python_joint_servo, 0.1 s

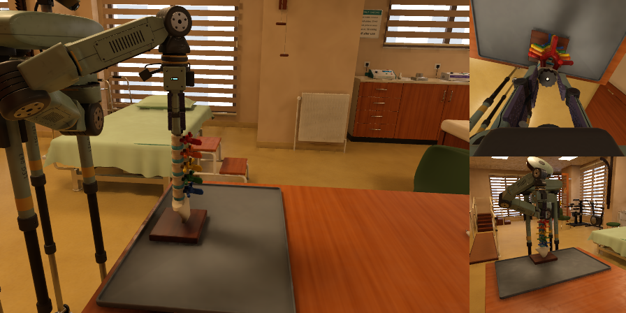R joints 73 108 -58 112 -60 111 -154, 591 -81 305, 0 0 -100, 41 -91 0, 32. Torso joints 620. Base. Camera 963 -841 501, -26 91 -32, 96 28 2
arm.servo_j([1.268, 1.879, -1.011, 1.951, -1.045, 1.938, -2.689])
arm.gripper.move(0.032)
torso.move(0.620)
base.move(0.000, 0.000, 0.000)

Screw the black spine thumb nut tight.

arm.gripper.move(0.018)
